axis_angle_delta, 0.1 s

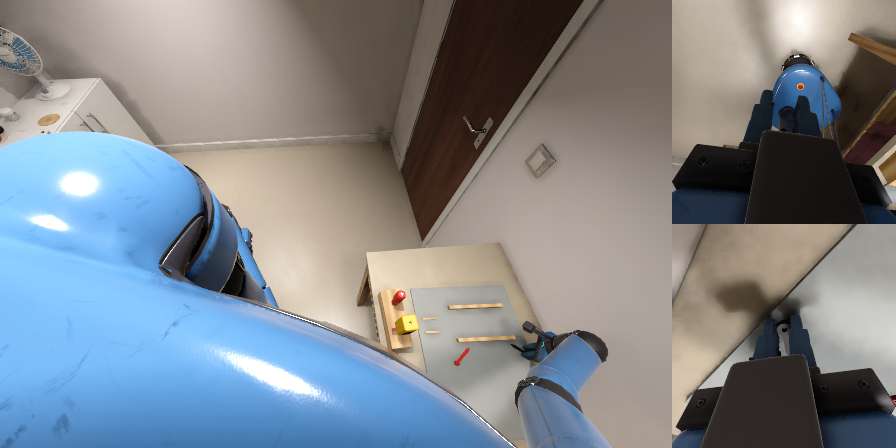R 470 -493 24, -1 0 -100, -100 5 1, 16. L 219 471 205, 0 0 -100, 64 -77 0, 26. Base. Camera 89 35 948, 45 27 -85, 52 -86 0

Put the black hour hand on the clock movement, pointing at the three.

right position: 0.0 0.0 0.7; gripper: 1.2
base: 0.0 0.0 0.0
